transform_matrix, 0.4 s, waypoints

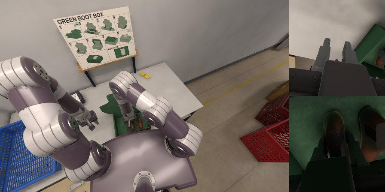R 298 35 24, -1 -1 -100, 7 -100 0, 43. L 296 273 147, 0 0 -100, 35 -94 0, 28. Base. Head -11 57. Camera 11 -12 840, 53 -11 -84, -20 -98 0
right matrix: 0.998 0.066 -0.005 0.298 0.066 -0.998 -0.005 0.035 -0.005 0.005 -1.000 0.024; gripper: 0.043
left matrix: 0.937 0.350 -0.003 0.296 0.350 -0.937 -0.002 0.273 -0.003 0.001 -1.000 0.147; gripper: 0.028
base: 0.000 0.000 0.000
head: -0.199 0.999

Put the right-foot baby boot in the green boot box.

right matrix: 0.997 0.079 -0.004 0.299 0.079 -0.997 -0.001 0.035 -0.004 0.001 -1.000 0.017; gripper: 0.033
left matrix: 0.937 0.350 -0.001 0.296 0.350 -0.937 -0.003 0.273 -0.002 0.003 -1.000 0.147
base: 0.001 0.000 -0.001
head: -0.212 0.992
